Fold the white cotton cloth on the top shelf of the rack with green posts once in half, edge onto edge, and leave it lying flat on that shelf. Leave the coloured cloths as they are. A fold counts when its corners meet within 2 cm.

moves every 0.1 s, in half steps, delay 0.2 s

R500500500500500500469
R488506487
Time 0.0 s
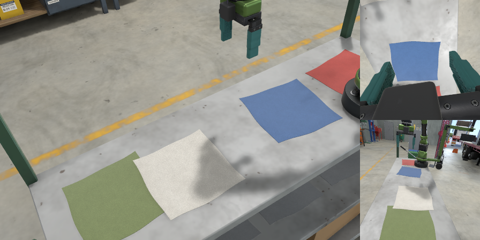C542 R525618441500600500449500586094e602553447

R473516466
R455530443
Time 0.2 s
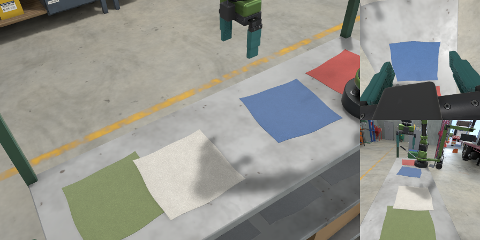C542 R524618440500600500449500586094e601553447

R440542428
R433550420
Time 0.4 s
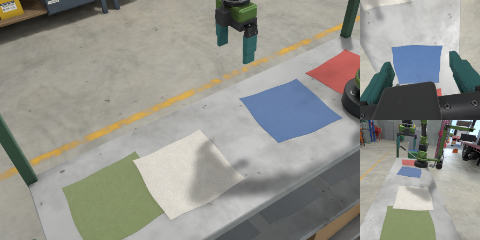C542 R519621434500600500449500586083e595555445

R432554418
R435560421
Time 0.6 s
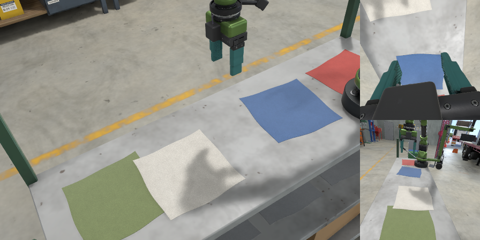C542 R514625428501600500449500586063e591557443

R436566425
R439572430500502502500
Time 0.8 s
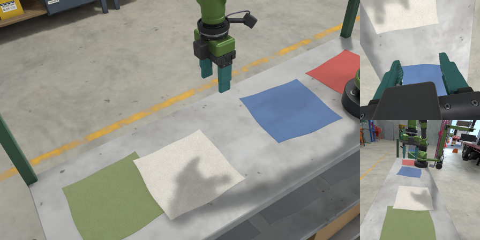C542 R505633417501600500449500586063e579566437

R443580433
R447586440
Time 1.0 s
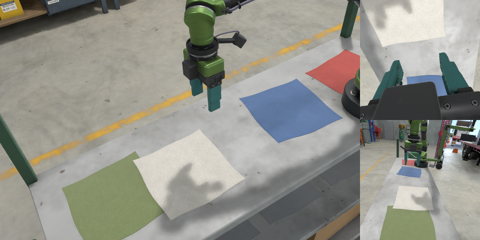C542 R498640409501600500450500586063e572574433

R452592447
R460588457
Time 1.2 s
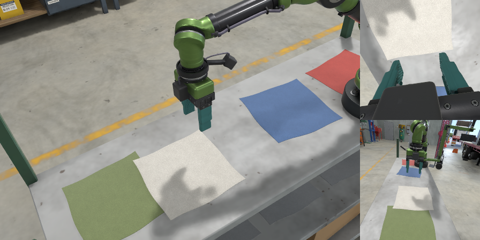C542 R493650402501600500450500587063e565583428

R472576467
R483550482
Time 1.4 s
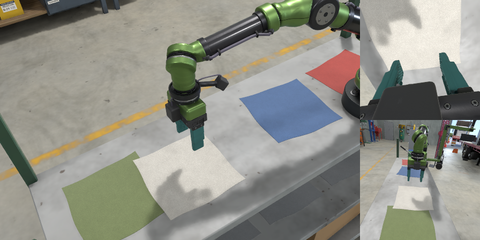C542 R490657398501600500450500587063e563588426

R491520494
hold
